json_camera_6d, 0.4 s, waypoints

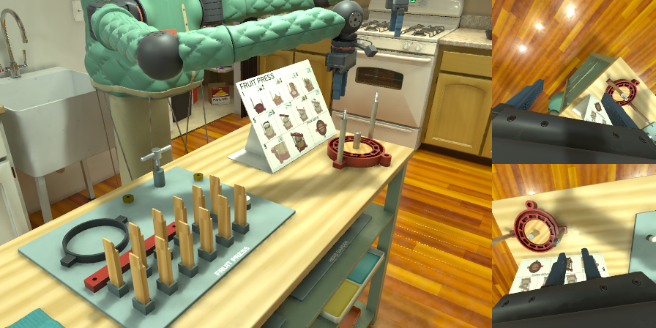R 269 -204 1200, 0 89 45, -52 38 -76, 29. L 553 -495 1543, 0 89 45, -16 45 -88, 110. Base. Camera 615, 0 -89 -45
{"right": {"position": [0.269, -0.204, 1.200], "rotation": [0.855, 0.229, -0.466, -0.519, 0.383, -0.764], "gripper": 0.029}, "left": {"position": [0.553, -0.495, 1.543], "rotation": [0.988, 0.069, -0.139, -0.155, 0.446, -0.881], "gripper": 0.110}, "base": [0.000, 0.000, 0.000]}

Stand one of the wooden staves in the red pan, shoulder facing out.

{"right": {"position": [0.158, -0.147, 1.084], "rotation": [0.836, 0.248, -0.489, -0.548, 0.372, -0.749], "gripper": 0.029}, "left": {"position": [0.553, -0.496, 1.543], "rotation": [0.988, 0.069, -0.139, -0.155, 0.447, -0.881], "gripper": 0.110}, "base": [0.000, 0.000, 0.000]}
